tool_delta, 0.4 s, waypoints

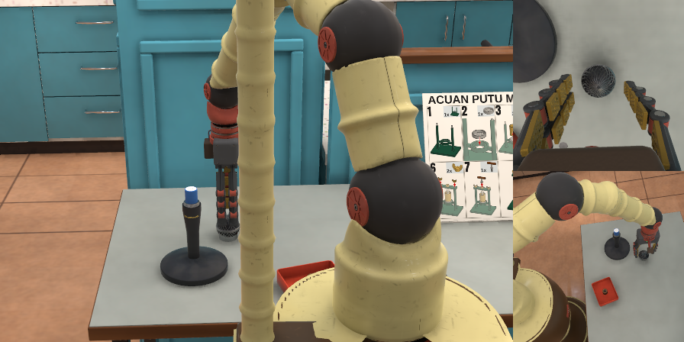R -64 784 1529, 1 100 1, -1 -1 100, 70. Camera 855, 0 41 91, 100 0 0

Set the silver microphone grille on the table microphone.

R501501537500500500500
